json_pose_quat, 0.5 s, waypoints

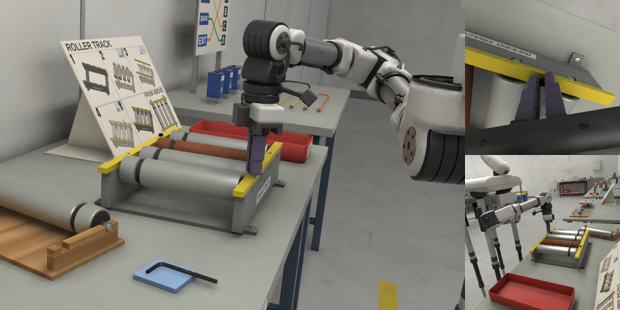R 545 -30 100, 0 -1 -100, -55 84 -1, 8. Base. Camera 353 880 377, 24 -93 -27, -96 -27 9
{"arm": {"position": [0.545, -0.030, 0.100], "rotation": [0.001, 0.285, -0.959, 0.004], "gripper": 0.008}, "base": [0.000, 0.000, 0.000]}

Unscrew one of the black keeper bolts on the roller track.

{"arm": {"position": [0.545, -0.028, 0.100], "rotation": [0.003, 0.752, -0.660, 0.002], "gripper": 0.000}}
